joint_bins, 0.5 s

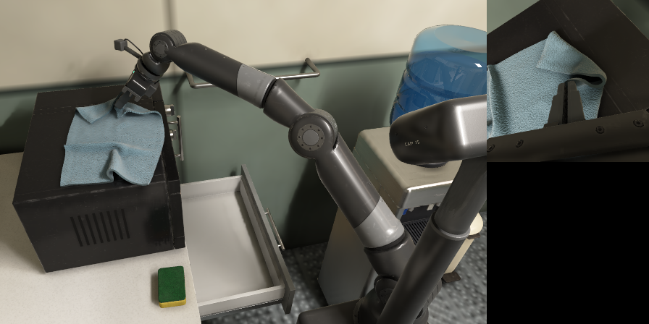R joints -29 44 36 39 -10 64 158, 615 600 1224, 21 61 -76, 95 -32 0, 3. Camera -358 540 1824, 73 -22 -65, -25 -97 4

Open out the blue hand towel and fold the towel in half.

133 127 122 105 131 133 136 11
